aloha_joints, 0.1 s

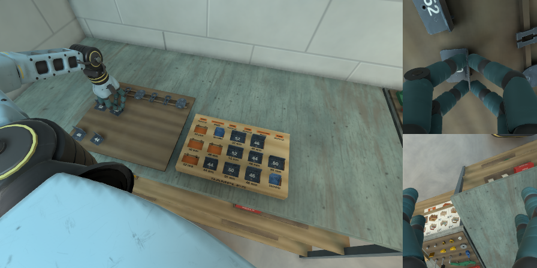R joints 104 90 -75 123 106 -114 -54, 333 -370 323, 0 0 -100, 0 100 0, 112, tips 19 -66 131, 19 66 131, -19 66 131, -19 -66 131. L joints 91 97 -117 81 -84 60 -16, 335 618 38, 7 0 -100, 100 2 7, 0, tips 18 4 131, 19 -10 131, -19 -7 131, -19 7 131. Torso joints 713. Base. Head 36 56. Camera 109 43 601, 45 33 -83, 59 -81 0
[1.593, 1.690, -2.047, 1.412, -1.471, 1.049, -0.287, 0.00, 0.018, 0.004, 0.131, 0.019, -0.010, 0.131, -0.019, -0.007, 0.131, -0.019, 0.007, 0.131, 1.808, 1.579, -1.310, 2.148, 1.857, -1.986, -0.941, 1.00, 0.019, -0.066, 0.131, 0.019, 0.066, 0.131, -0.019, 0.066, 0.131, -0.019, -0.066, 0.131, 0.713, 0.000, 0.000, 0.000, 0.628, 0.976]

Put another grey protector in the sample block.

[1.607, 1.716, -2.007, 1.439, -1.497, 1.100, -0.277, 0.00, 0.018, -0.007, 0.124, 0.019, 0.008, 0.121, -0.019, 0.011, 0.121, -0.019, -0.012, 0.120, 1.809, 1.580, -1.310, 2.149, 1.858, -1.986, -0.941, 1.00, 0.019, -0.066, 0.131, 0.019, 0.066, 0.131, -0.019, 0.066, 0.131, -0.019, -0.066, 0.131, 0.713, 0.000, 0.000, 0.000, 0.628, 0.976]
